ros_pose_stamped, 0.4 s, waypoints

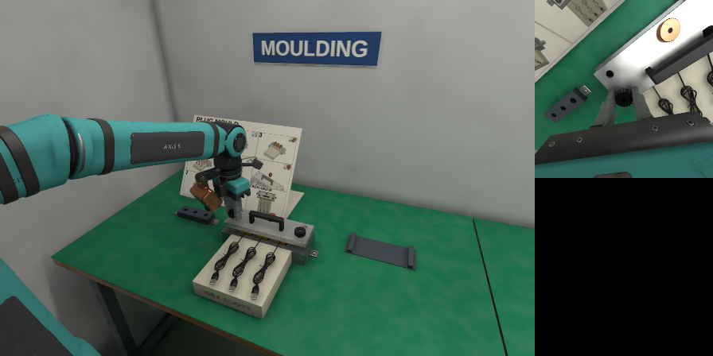R 455 -217 888, 0 0 -100, -68 -73 0, 28. Base. Camera -230 -384 1382, 87 9 -48, 8 -100 -3
pose: {position: {x: 0.4549, y: -0.2167, z: 0.8880}, orientation: {x: 0.931, y: -0.364, z: 0.000, w: 0.002}}
gripper: {position: 0.0279}
base: {forward: 0.0000, left: 0.0000, turn_left: 0.000}

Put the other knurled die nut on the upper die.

pose: {position: {x: 0.4546, y: -0.2168, z: 0.8833}, orientation: {x: 0.922, y: -0.388, z: 0.001, w: -0.001}}
gripper: {position: 0.0001}
base: {forward: 0.0000, left: 0.0002, turn_left: 0.000}
